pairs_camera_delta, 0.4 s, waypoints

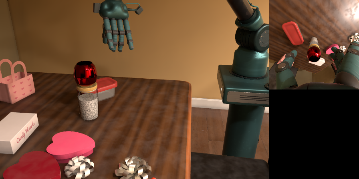R -83 -166 935, -10 93 35, 41 36 -84, 104, tips 0 -63 145, 35 101 131, 12 60 147, -12 60 147, -35 100 132. Camera 508, -2 -91 -41

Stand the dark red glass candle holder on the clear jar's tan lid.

position x=+13 y=-7 z=+3 rotation rx=+0.1 ry=+0.1 rz=-0.2 grip=+1 thumb thumb_x=+0 thumb_y=+0 thumb_z=+0 index index_x=+0 index_y=+2 index_z=-2 middle middle_x=+0 middle_y=+0 middle_z=+0 ring ring_x=+0 ring_y=+0 ring_z=+0 little little_x=+0 little_y=+4 little_z=-4
